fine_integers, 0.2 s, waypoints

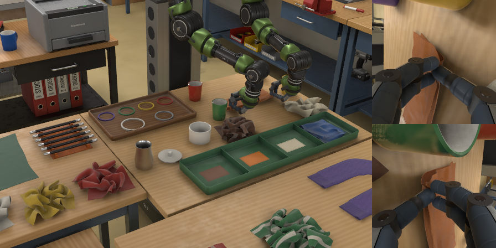R 418 -25 36, -77 1 -64, -64 1 77, 0, tips 0 -8 146, 12 4 147, -12 4 147. L 420 191 36, -77 1 -64, 64 12 -76, 0, tips 0 7 144, 12 -3 146, -12 -5 147. Base. Camera 1861 -1159 1003, -73 46 -50, 52 85 1
41808,-2525,3560,16899,-17104,-8001,0,0,-813,14617,1151,440,14698,-1152,408,14743,41952,19128,3556,-15859,-17827,7327,0,0,695,14436,1152,-278,14593,-1151,-507,14653,0,0,0

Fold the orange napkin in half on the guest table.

41804,-2589,3536,16901,-17109,-8000,0,0,-614,14316,1151,640,14498,-1152,559,14492,41874,19067,3503,-15857,-17827,7326,37,0,796,14285,1152,-678,14491,-1152,-706,14451,-12,15,-4
